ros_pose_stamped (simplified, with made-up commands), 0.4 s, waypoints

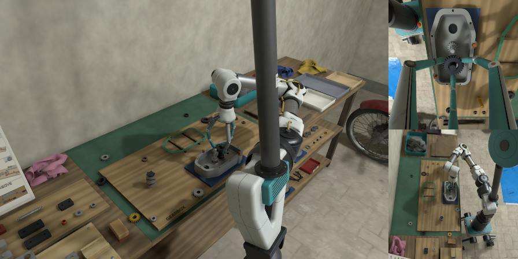R 356 -264 98, 0 0 -100, 78 -62 0, 49, tips 0 -31 199, 27 16 199, -27 16 199. Base. Camera -138 632 872, 48 -67 -56, -80 -60 3
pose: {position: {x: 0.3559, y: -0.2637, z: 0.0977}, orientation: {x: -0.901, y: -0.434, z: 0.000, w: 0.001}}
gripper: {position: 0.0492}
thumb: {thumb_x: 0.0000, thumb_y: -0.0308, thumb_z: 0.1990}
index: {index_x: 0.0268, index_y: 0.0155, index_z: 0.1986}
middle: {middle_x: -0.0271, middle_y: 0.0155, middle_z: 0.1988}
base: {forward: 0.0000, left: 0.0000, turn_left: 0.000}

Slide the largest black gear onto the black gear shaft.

pose: {position: {x: 0.3552, y: -0.2638, z: 0.0867}, orientation: {x: -0.901, y: -0.434, z: 0.000, w: 0.001}}
gripper: {position: 0.0347}
thumb: {thumb_x: 0.0000, thumb_y: -0.0119, thumb_z: 0.1945}
index: {index_x: 0.0024, index_y: -0.0002, index_z: 0.1905}
middle: {middle_x: -0.0023, middle_y: -0.0001, middle_z: 0.1899}
base: {forward: 0.0000, left: -0.0001, turn_left: 0.000}
